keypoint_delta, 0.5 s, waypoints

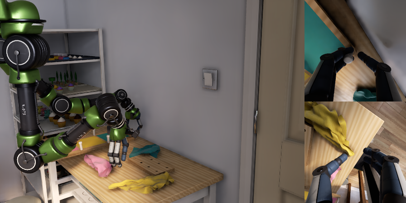R -134 459 1075, 0 100 0, -35 0 -94, 38, tips 0 -28 145, 12 27 146, -12 27 147. L -125 557 1715, 1 100 9, 100 0 -9, 8, tips 0 15 146, 12 -12 146, -12 -10 145. Base. Camera 1383, -1 21 98, 100 3 0

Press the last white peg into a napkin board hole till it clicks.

R500500500t500500500i500500500m500499500 L496512500506499500492499501t500500500i500496502m500490503 B500500500
